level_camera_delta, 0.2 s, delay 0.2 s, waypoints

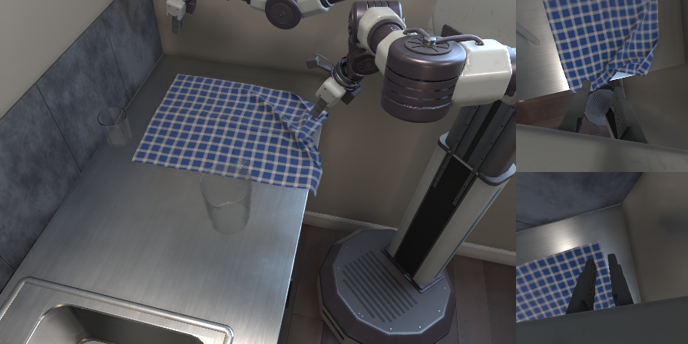R -252 688 1163, -23 95 20, 26 -14 96, 21. L 150 670 767, -28 92 28, 63 -4 77, 36. Camera 869, 0 76 64, 100 0 0

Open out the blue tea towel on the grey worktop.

R526509482499500500515 L498510498501499500500
